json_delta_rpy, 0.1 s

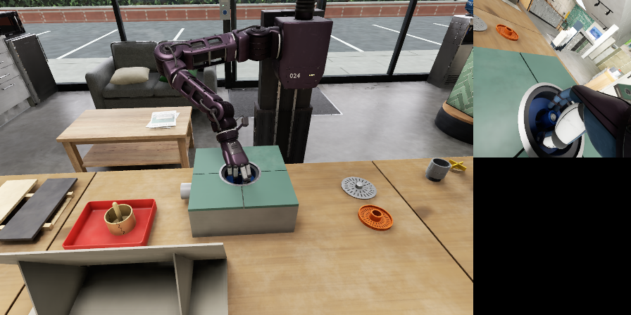R 432 -259 78, 0 0 -100, 93 37 0, 44, tips 13 11 104, 20 68 105, 6 67 105, -8 34 55, -18 33 50. Base. Camera 1027 -313 567, -82 6 -57, 8 100 -1

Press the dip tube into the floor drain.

{"arm": {"position": {"x": -0.2, "y": -0.3, "z": -1.7}, "grip": 0.56}}
